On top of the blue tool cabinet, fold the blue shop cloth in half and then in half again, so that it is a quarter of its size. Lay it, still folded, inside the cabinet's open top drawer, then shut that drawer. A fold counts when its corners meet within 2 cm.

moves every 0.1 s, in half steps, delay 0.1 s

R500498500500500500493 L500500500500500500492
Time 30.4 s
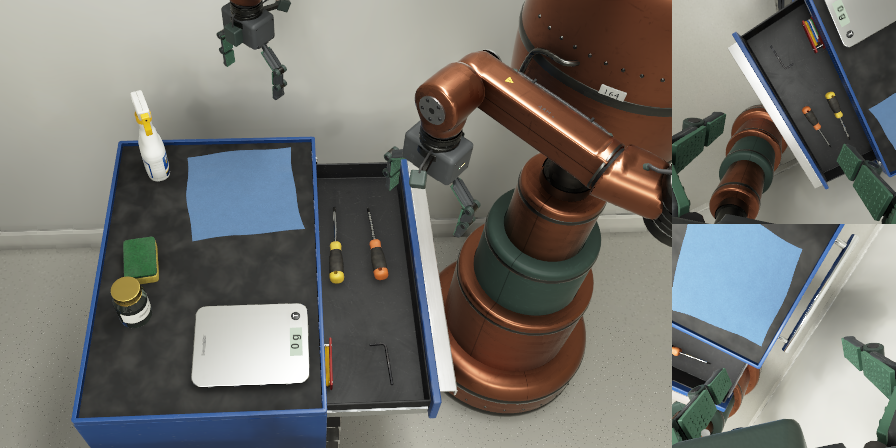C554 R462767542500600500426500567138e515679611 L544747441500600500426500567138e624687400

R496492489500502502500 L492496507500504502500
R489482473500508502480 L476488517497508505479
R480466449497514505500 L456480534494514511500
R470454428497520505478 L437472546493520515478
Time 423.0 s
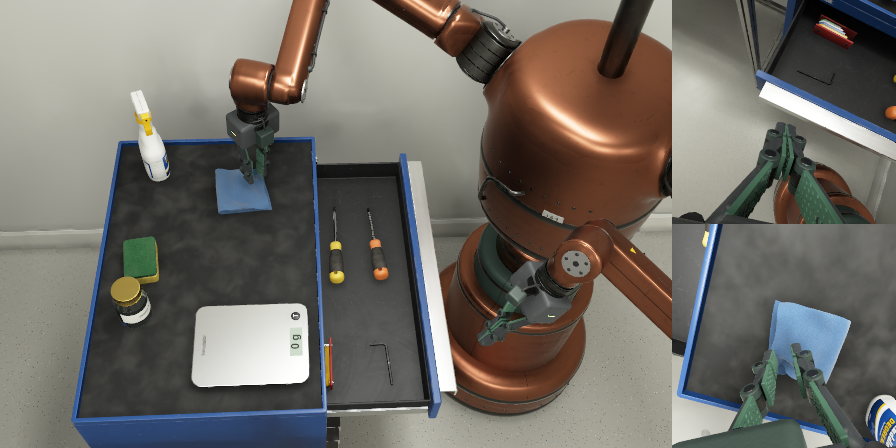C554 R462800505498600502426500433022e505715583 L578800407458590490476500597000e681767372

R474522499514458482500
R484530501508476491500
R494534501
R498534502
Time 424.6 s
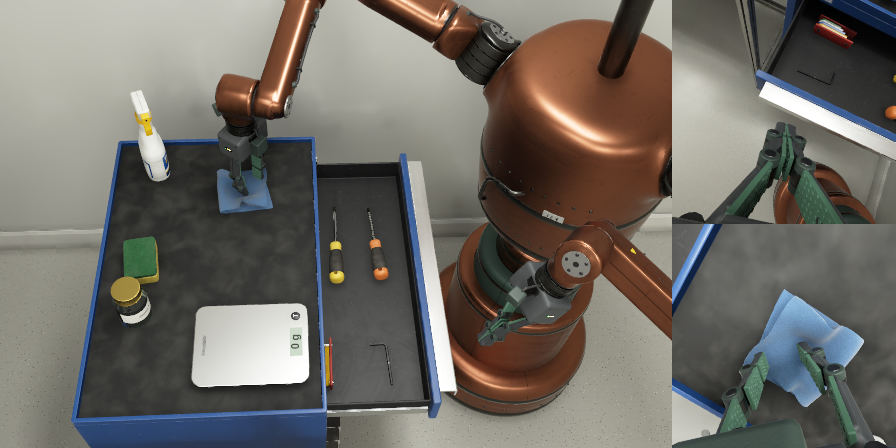C554 R459810507501600502444502417053e502717578 L579800407458590490477500597000e681768372

R508508510498500502500
R506508509
R506508509498500500500
R505508507498500500500
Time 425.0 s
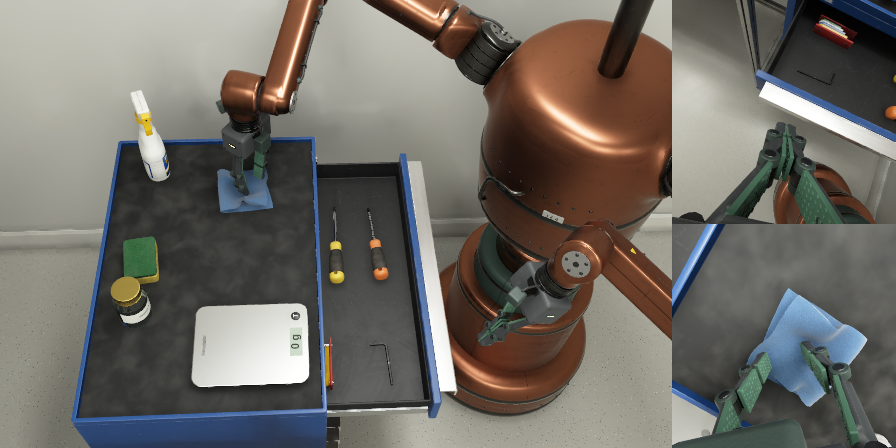C554 R460810509499600500445500417058e504718582 L579800407458590490476500597000e681768372

hold
hold
hold
R501502504
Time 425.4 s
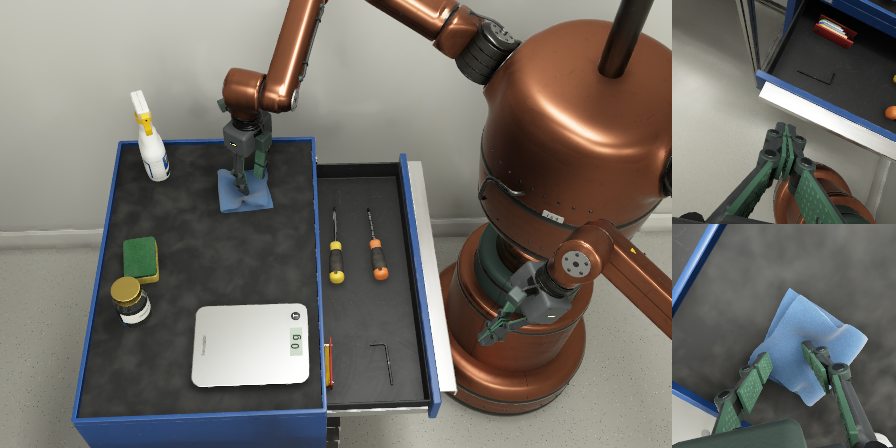C554 R460810509498600499445498417058e504719584 L579800407458590490477500597000e681768372

R501494504
R501482504
R502470502502506498497
R502466500502528500500
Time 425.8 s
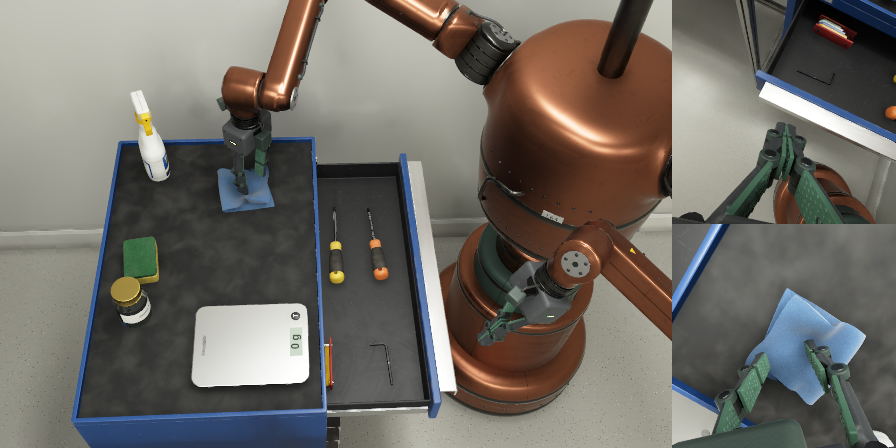C554 R460809509499600499445499417059e505719584 L578800407458590490477500597000e681768372

R500468498500552502497
R500476498500570502500
R499478496500578502500
R500482492502580500500e499488487
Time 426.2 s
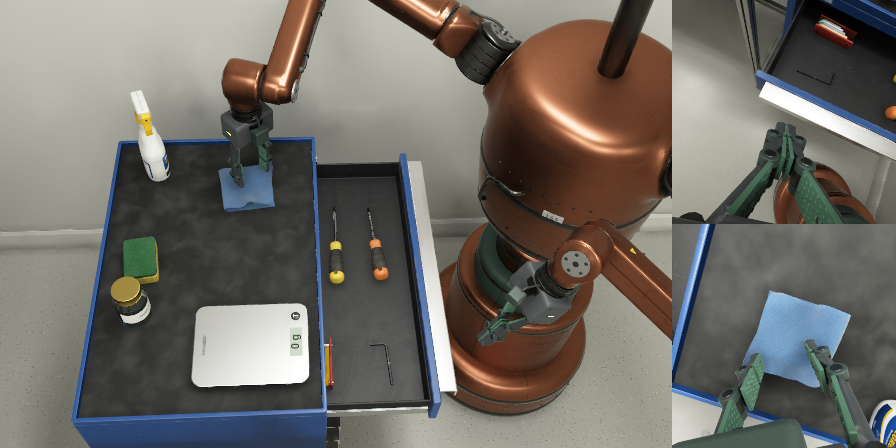C554 R460804509498600500422498437058e505718585 L578800407458590490476500597000e681767372

R499484487502580500497e498484481
R497488483502578502500e497482477
R496492481500578502500
R496494479500580502500
